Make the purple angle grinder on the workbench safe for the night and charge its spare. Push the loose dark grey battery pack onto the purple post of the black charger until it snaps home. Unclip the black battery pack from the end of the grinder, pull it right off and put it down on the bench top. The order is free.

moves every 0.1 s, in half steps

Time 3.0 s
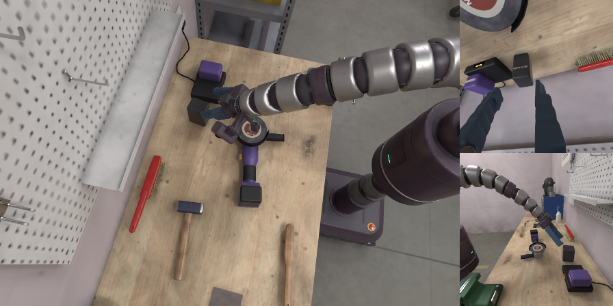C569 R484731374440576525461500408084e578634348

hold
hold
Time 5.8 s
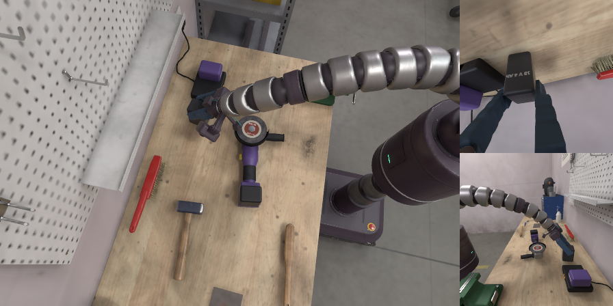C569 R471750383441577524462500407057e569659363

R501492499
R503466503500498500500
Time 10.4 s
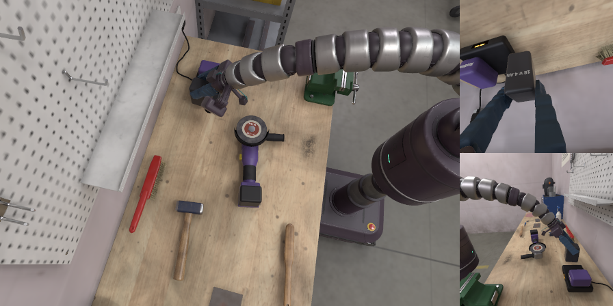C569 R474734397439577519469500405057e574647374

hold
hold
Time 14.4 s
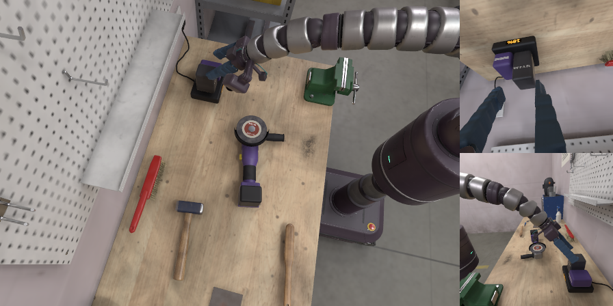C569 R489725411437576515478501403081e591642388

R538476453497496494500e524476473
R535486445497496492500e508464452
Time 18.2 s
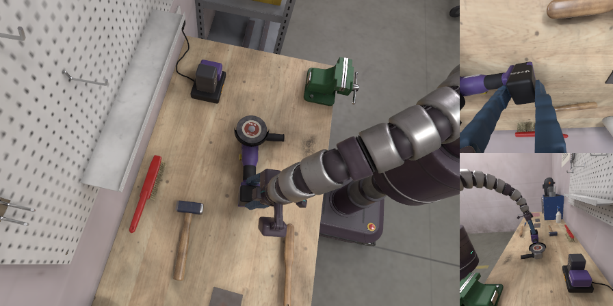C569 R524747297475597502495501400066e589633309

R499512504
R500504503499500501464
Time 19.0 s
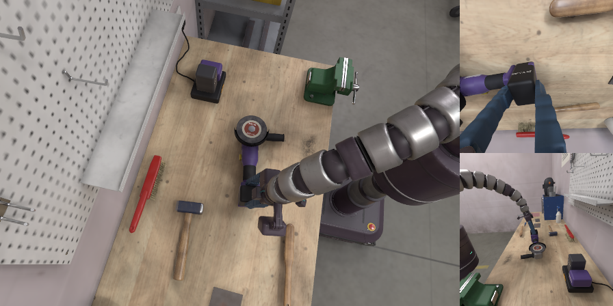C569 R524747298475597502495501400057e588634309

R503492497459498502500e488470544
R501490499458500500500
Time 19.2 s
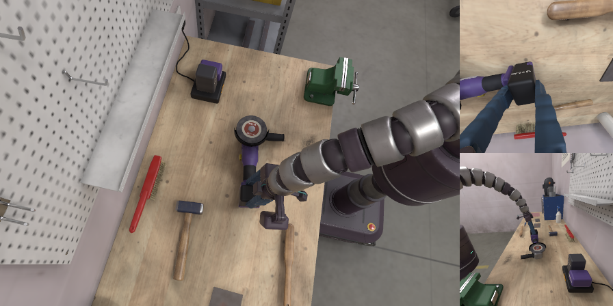C569 R524745298473596489497488401058e588631311

R496496499467504502500
R499510499490502499500
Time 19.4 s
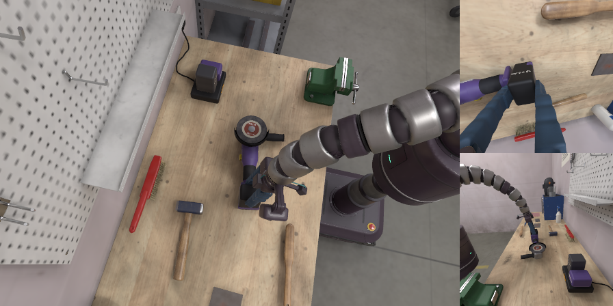C569 R524744299474595484495482402058e587628316

hold
hold
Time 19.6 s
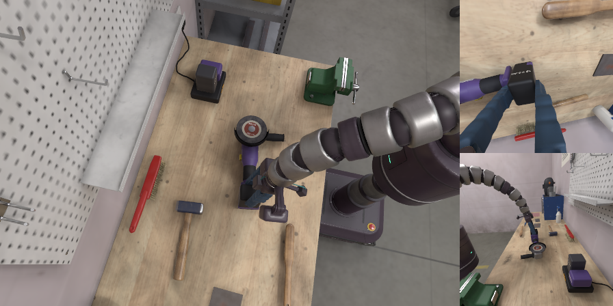C569 R524745299474595485495483402058e587629315

R503502494499498501500
R503496494508498500500
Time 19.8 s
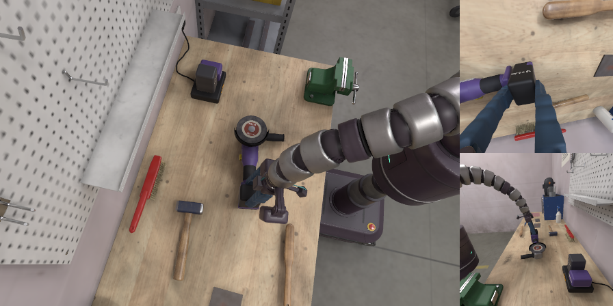C569 R524745298474596488495486401058e588629314

R503486494513500498500
R503474494517500500500
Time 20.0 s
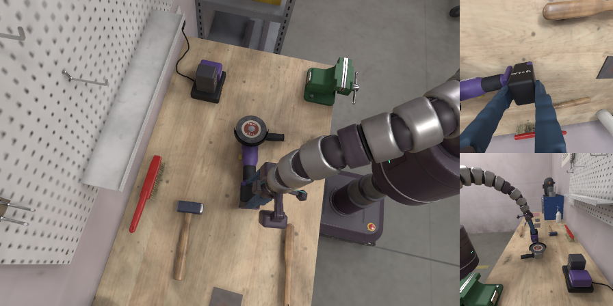C569 R524744298475597493495491401058e588629312

R501460496517498503500
R500446494514498503500
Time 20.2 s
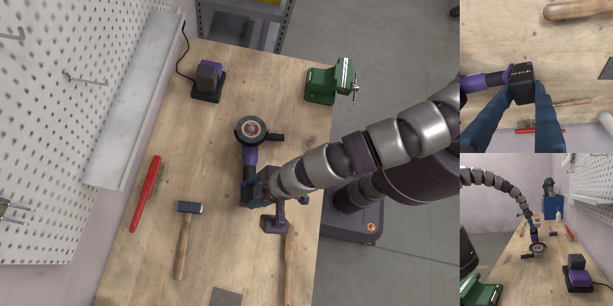C569 R524740297475597499496498400058e590628309

R500432497
R500430497
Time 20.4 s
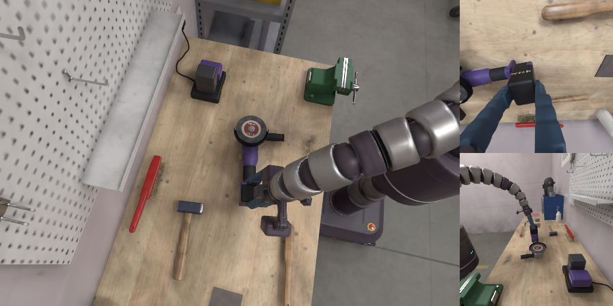C569 R524733296475597501496499400058e591624307

R500454500
R500480500501500501500
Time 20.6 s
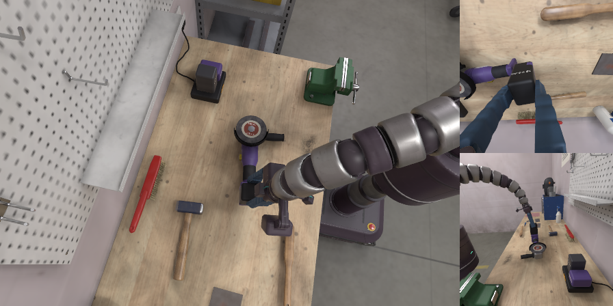C569 R524730296475597501496499400058e592621307

R501492501
hold
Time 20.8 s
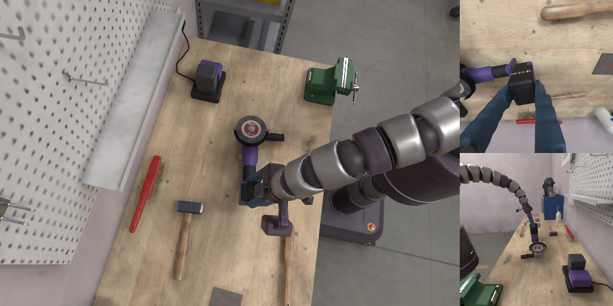C569 R524730296474597501495499400058e592621307

hold
hold
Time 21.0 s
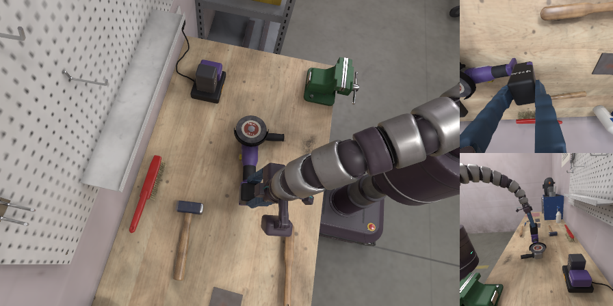C569 R524730296474597501495500400058e592621307

R503492503
R503492506
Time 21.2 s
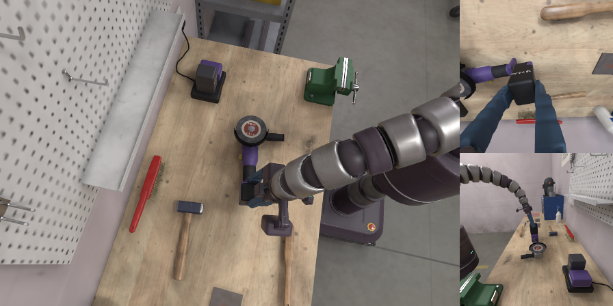C569 R524730296474597501495499400058e592621307

hold
R503492503503500500500
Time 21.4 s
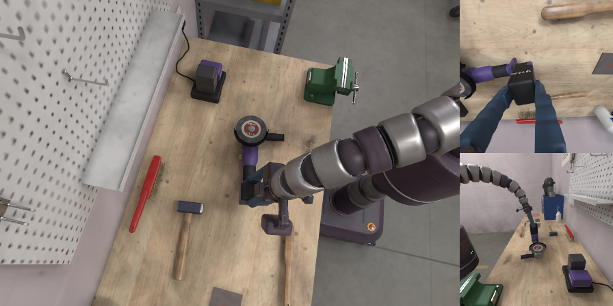C569 R524730296474597501495500400058e592621308

hold
hold
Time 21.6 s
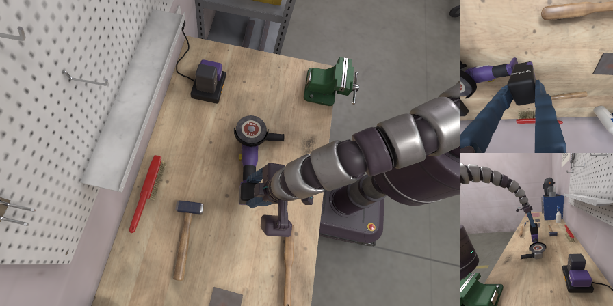C569 R523730296475597501496500400058e592621307

R503494469
R502496435
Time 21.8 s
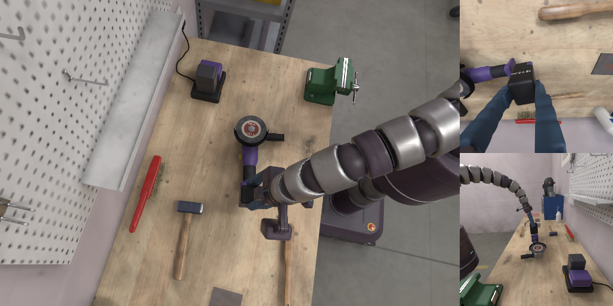C569 R523729292475597502495501400058e592622307

R505498412
R506502408
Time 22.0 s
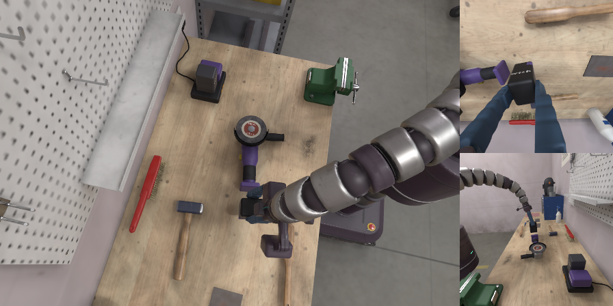C569 R523730282475597503495502400058e591625303

R506514417
R501532422
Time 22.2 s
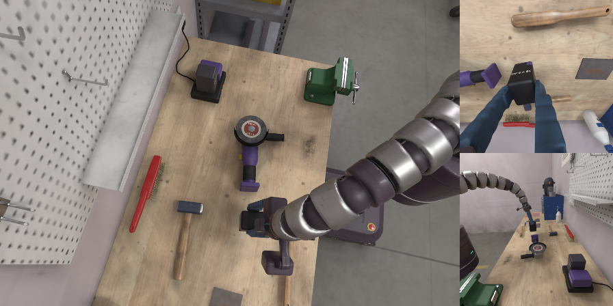C569 R523733272475597503495502400058e589629299

R500552452
R503560480
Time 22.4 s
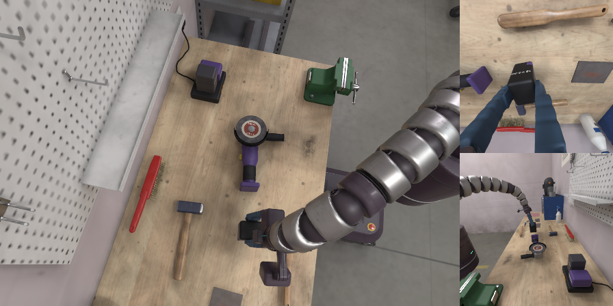C569 R523740267475597502496500400058e587635296

R507548501
R507530507
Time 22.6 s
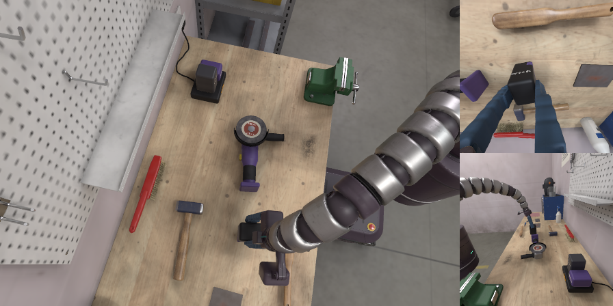C569 R523745267474597501496500400058e586639296

R503514506501500499500
R503510503499500499518
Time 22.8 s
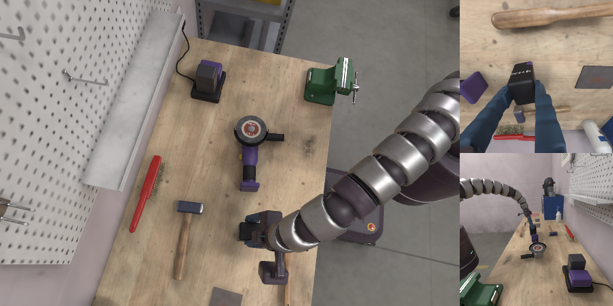C569 R523747268475597501496500400058e585641296

R503504503
hold
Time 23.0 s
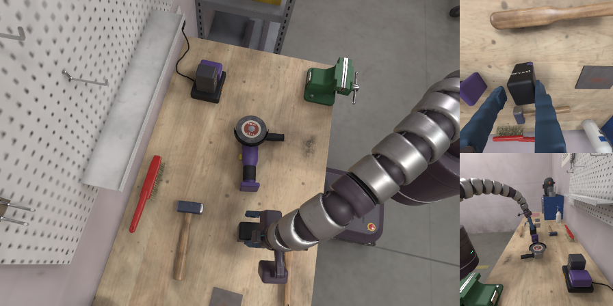C569 R523748268475597500496499400076e585641297

hold
hold
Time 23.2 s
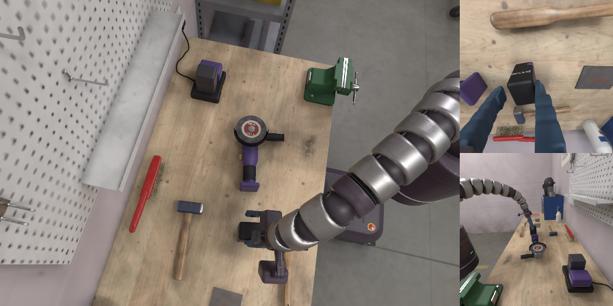C569 R523748268475597500496499400076e585641297

hold
R507466496
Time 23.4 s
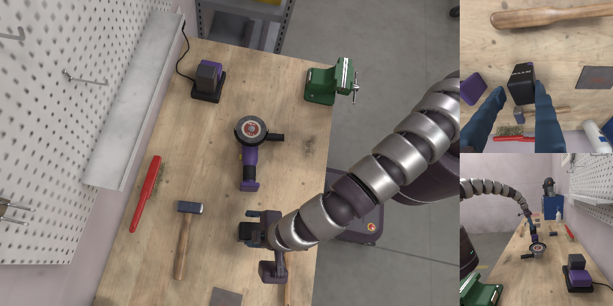C569 R523747268475597501496499400076e585642297

R510432490
R511412491
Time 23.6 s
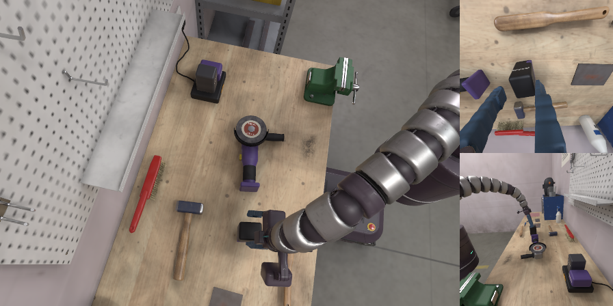C569 R524739266474597500495499400076e587637296

R513412493
R513418496501500499500
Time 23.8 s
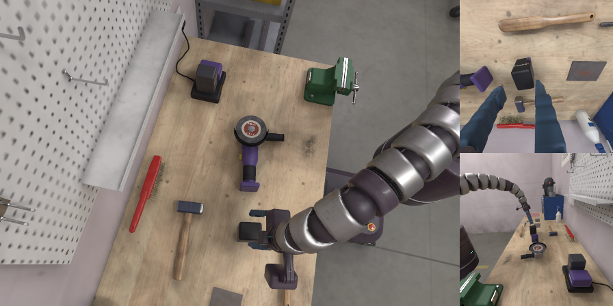C569 R525729265474597500496499400076e590631296

R514434500
R510464501
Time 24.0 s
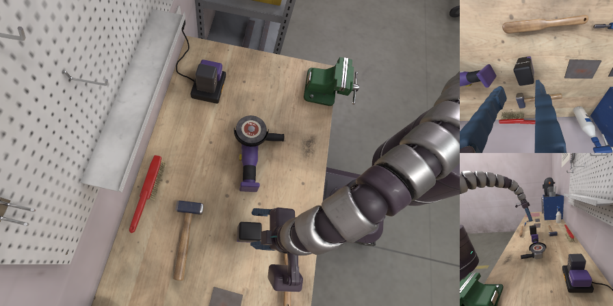C569 R526724265474597501495499400076e592626296

R506486503
hold
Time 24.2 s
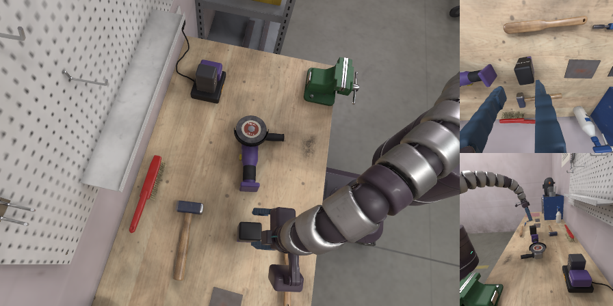C569 R526723265475597501495500400076e592625296

hold
hold
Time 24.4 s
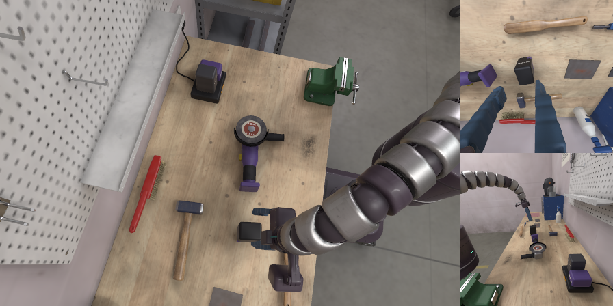C569 R526723265475597501495500400076e591625296

hold
hold
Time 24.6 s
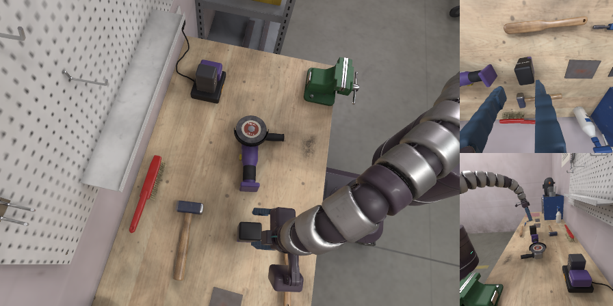C569 R526723265475597501495500400076e591625296

hold
hold
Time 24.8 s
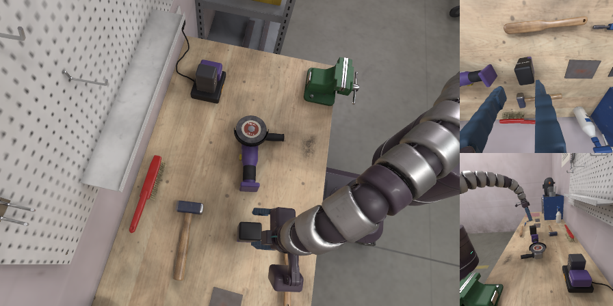C569 R526723265475597501495500400076e591625296

hold
hold
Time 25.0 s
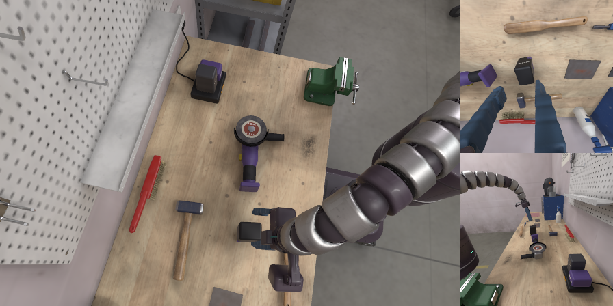C569 R526723265475597501495500400076e591625296

hold
hold
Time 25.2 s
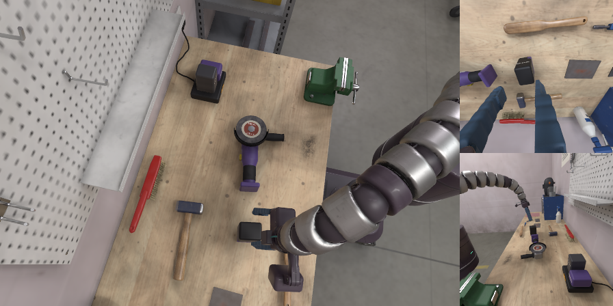C569 R526723265475597501495500400076e591625296

hold
hold
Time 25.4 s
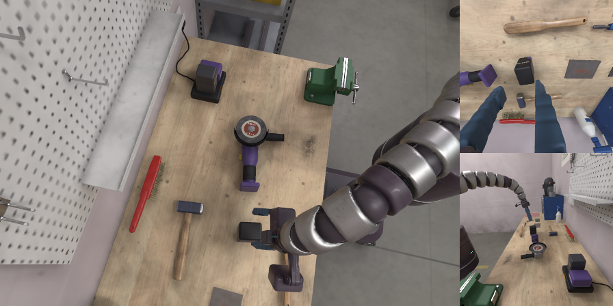C569 R526723265475597501495500400076e591625296

done
